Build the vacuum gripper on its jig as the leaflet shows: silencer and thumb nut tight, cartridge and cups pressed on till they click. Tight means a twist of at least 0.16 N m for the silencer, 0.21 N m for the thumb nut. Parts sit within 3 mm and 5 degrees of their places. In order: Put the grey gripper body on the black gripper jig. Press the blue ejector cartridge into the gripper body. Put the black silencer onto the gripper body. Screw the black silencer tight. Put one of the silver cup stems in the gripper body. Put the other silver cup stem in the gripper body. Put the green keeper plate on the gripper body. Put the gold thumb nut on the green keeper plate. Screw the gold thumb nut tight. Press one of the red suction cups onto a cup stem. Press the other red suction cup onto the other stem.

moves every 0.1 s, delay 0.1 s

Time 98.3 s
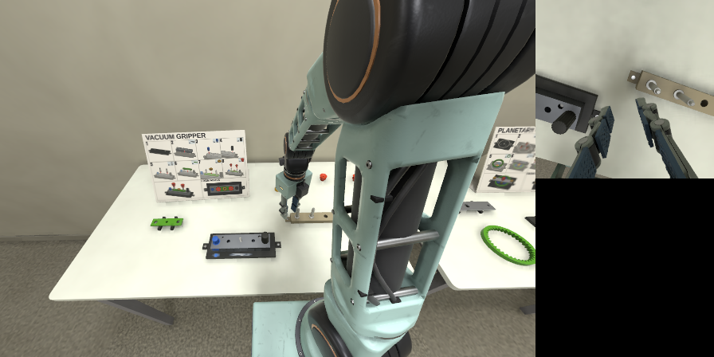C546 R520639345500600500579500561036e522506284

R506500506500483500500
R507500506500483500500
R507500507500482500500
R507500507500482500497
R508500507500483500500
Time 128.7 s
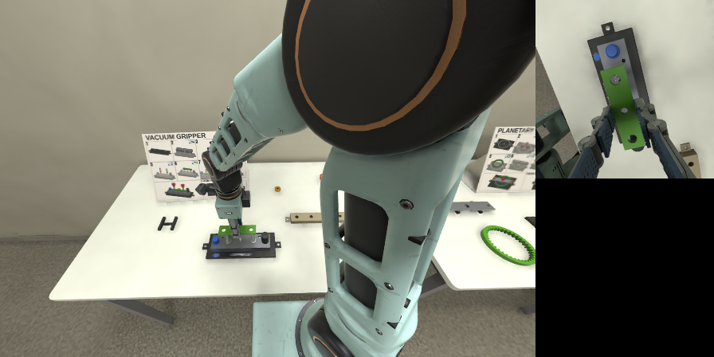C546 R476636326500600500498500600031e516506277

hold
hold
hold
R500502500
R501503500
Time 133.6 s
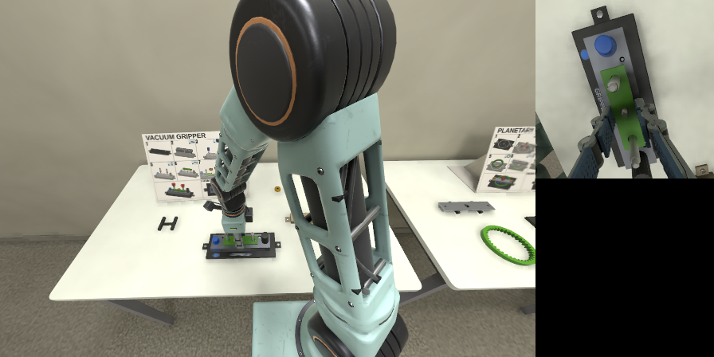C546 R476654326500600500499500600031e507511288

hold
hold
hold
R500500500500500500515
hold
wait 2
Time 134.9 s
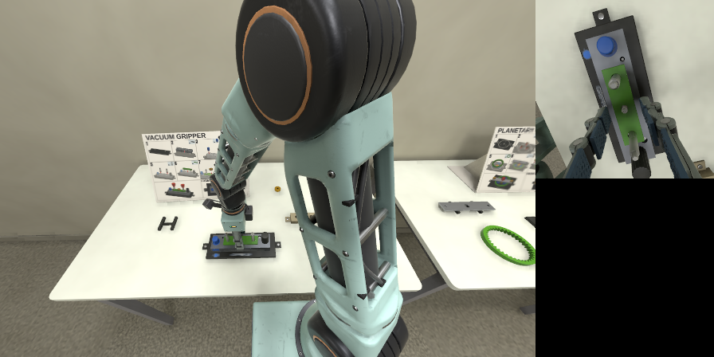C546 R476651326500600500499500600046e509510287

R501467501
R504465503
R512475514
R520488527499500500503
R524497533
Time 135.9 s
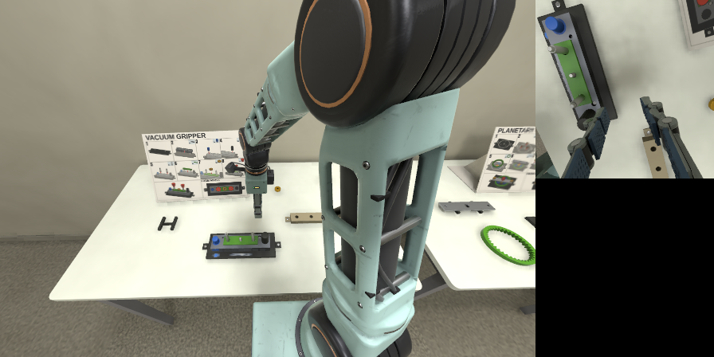C546 R494636348499600500498500600049e519508286

R521502534
R521503535
R518504535
R516505536
R513507536
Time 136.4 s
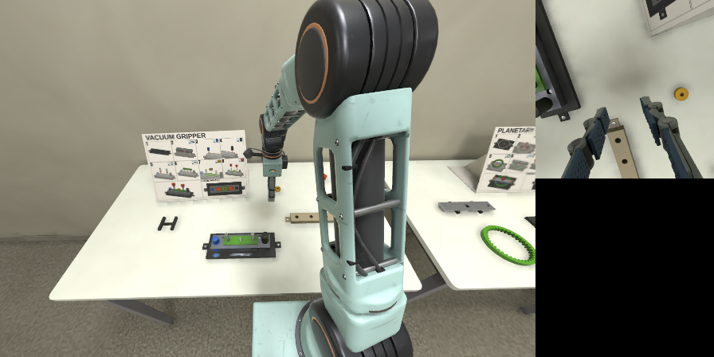C546 R504637366499600500499500600049e520513298

R511508537
R510508538e497519527
R510509538
R508513536
R507517532
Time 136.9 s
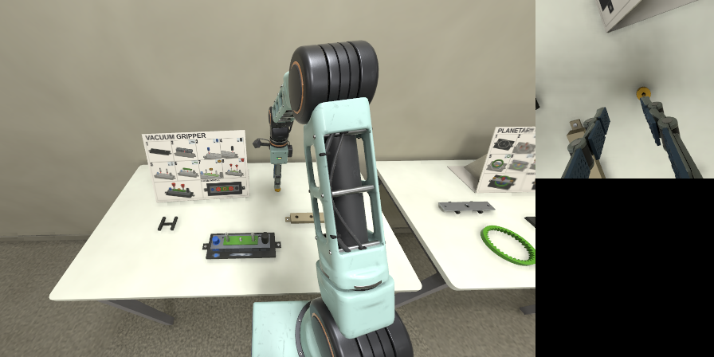C546 R511642388500600499499501600049e520523314

R503522520
R501524508
R500520501
R500515500
R500508500
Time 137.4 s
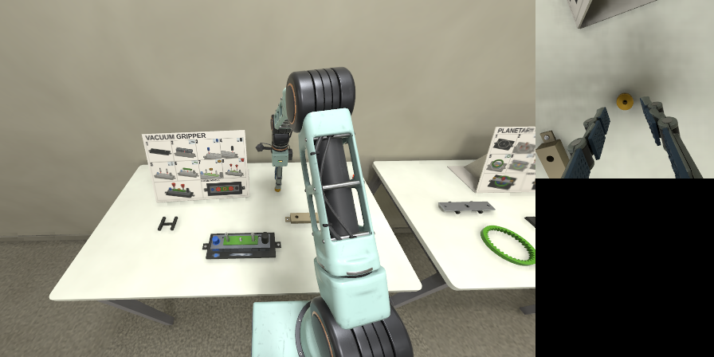C546 R512653395500600500499500600049e520533324

hold
hold
hold
R500503500
R500505500
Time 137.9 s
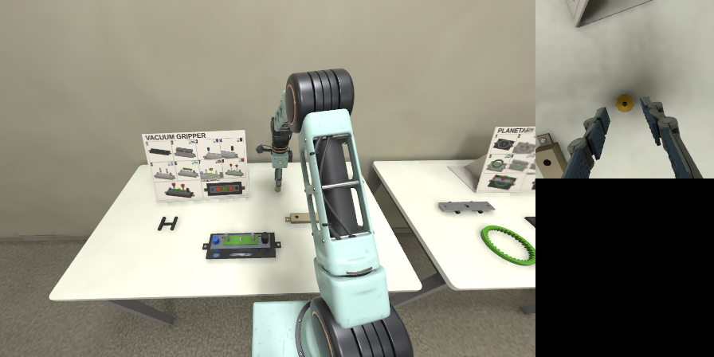C546 R512654395500600500499500600049e520533324

R501507500
R501509499500500500496
R500512499
R499513500500500500495
R500512501
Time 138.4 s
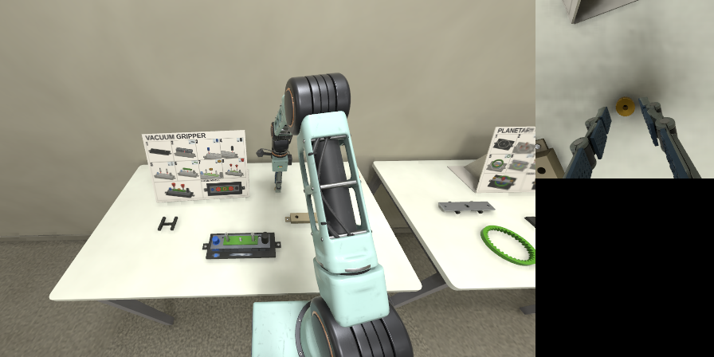C546 R512660395500600500499500600044e520535326

R500510501
R500507500
R500505499
hold
hold
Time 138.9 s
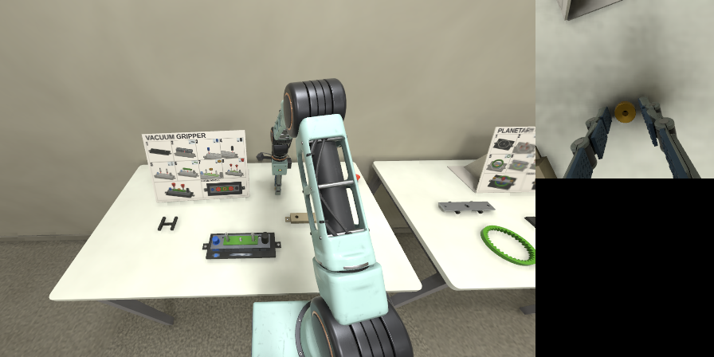C546 R512664395500600500499500600044e519538328

R500500500
hold
R500500500500499500460
R500500500500499500460
R500500500500500500460
R500500500500500500463
hold
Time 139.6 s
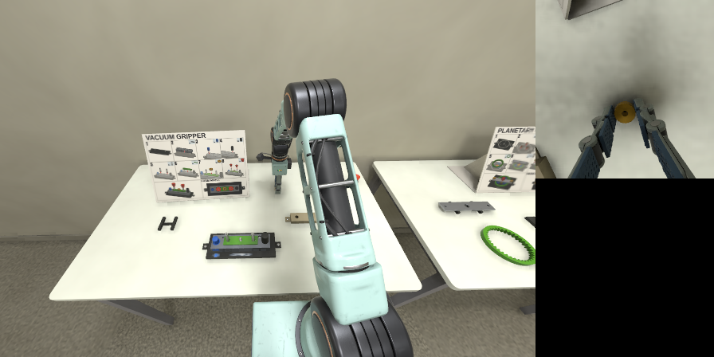C546 R512664395500600500498500600029e520538328

hold
hold
hold
R501494500
R501487499
R501480499500501500500
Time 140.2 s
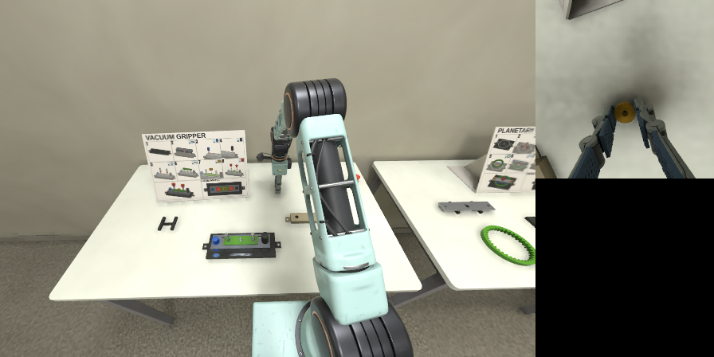C546 R512664395500600500498500600029e520537327

R500474498
R497471489
R494470478e496475475
R492474469
R492480464
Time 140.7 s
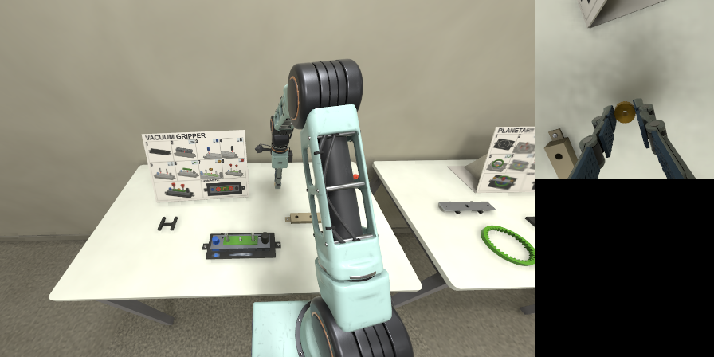C546 R511649390499600501499499600029e520528319

R492483463
R491483462
R488485462
R485487464
R483489464
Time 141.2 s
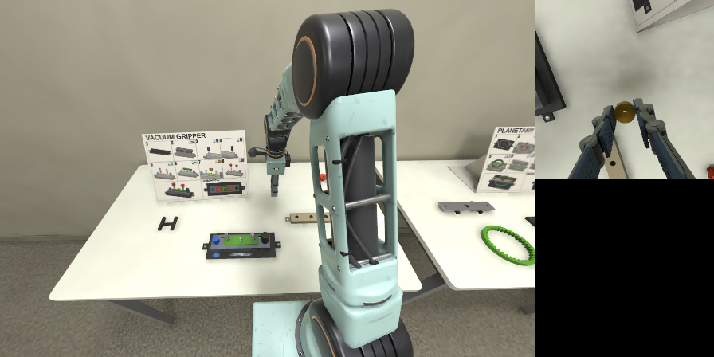C546 R506639369500600501499499600029e519515302

R481492464
R478495464
R476497465
R474498466
R474499467
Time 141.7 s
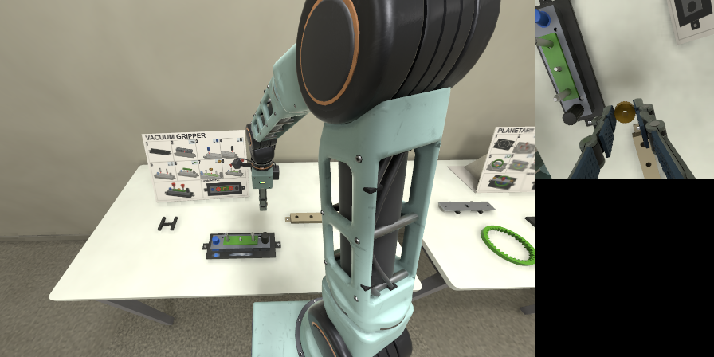C546 R495635350500600501499499600029e519508287

R475499467
R474499466
R475502467
R477506470
R485515481
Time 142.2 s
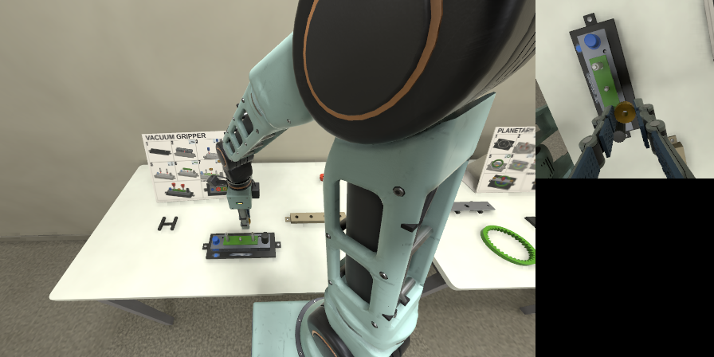C546 R482635333500600501499499600029e518506279

R493523492
R498523498
R499515500
R500507500
hold
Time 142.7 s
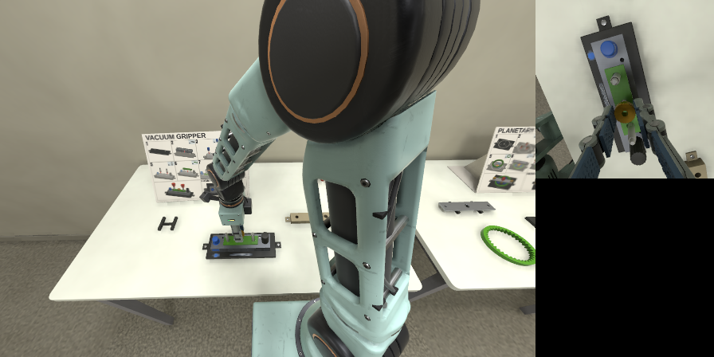C546 R476645326500600500499500600029e513508283

hold
hold
R500501500
R499503500
R499505500
R499505499
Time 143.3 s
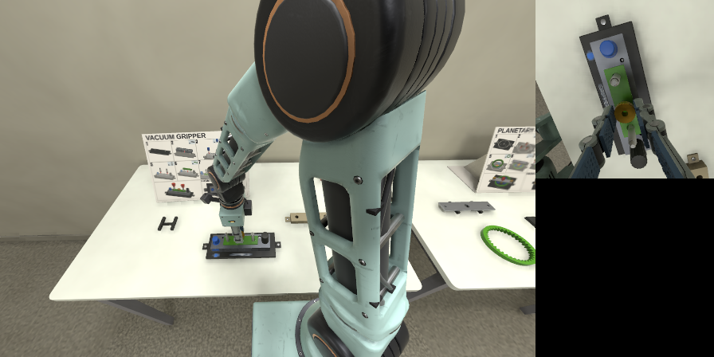C546 R476646326500600500499500600029e512508284

R500503499
R500501500
hold
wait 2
R500501500
hold
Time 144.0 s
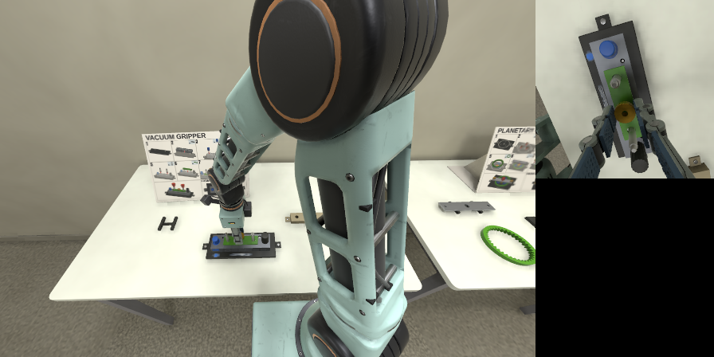C546 R476647326500600500499500600029e511509284

R499502500
hold
R500502500
hold
R500502500
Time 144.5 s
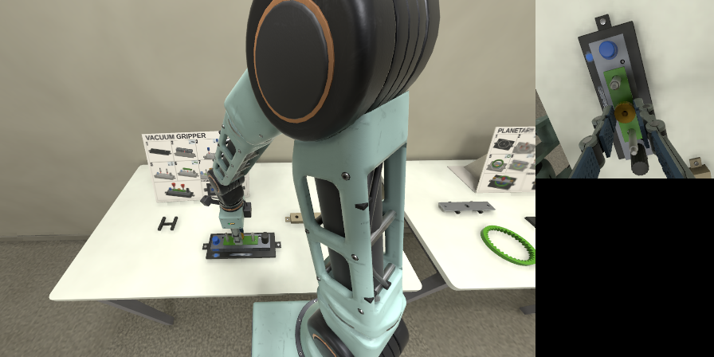C546 R476648326500600500499500600029e511509285

hold
R500502500
hold
R500502500
R500502499
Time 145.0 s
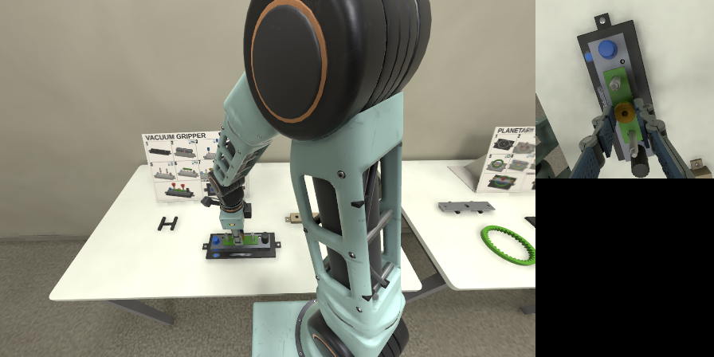C546 R476649326500600500499500600029e510509286

R500502500
hold
R500501500
R500502500
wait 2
R500502500500503500500
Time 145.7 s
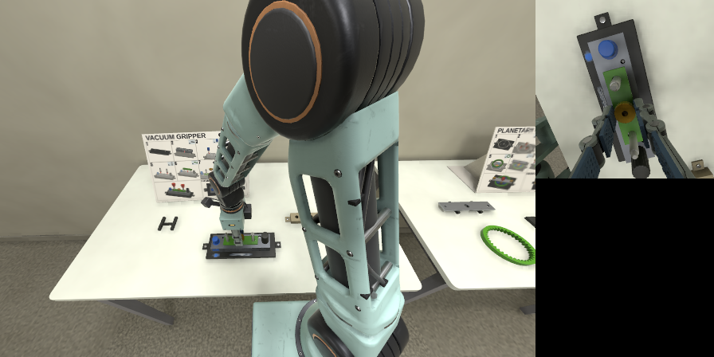C546 R476650326500600500499500600029e510510287

R500502500500509500500
R500501500500517500500
R500501500500525500500
R500502500500530500500
R500502500500531500500
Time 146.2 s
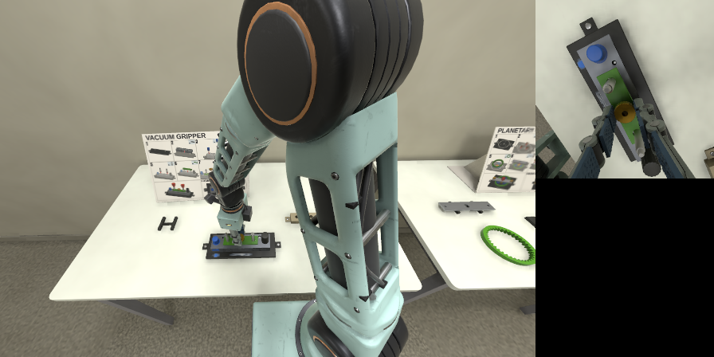C546 R476650326500600500522500597029e509510286

R500502500500530500500
R500501500500530500500
R500501500500527500500
R500502500500521500500
R500502500500513500500
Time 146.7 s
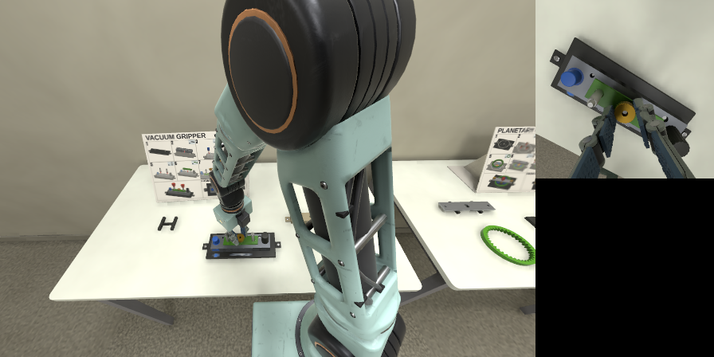C546 R476650326500600500570500571029e507510284

R500502500500506500500
hold
hold
R500500500
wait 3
R500500500500500500515
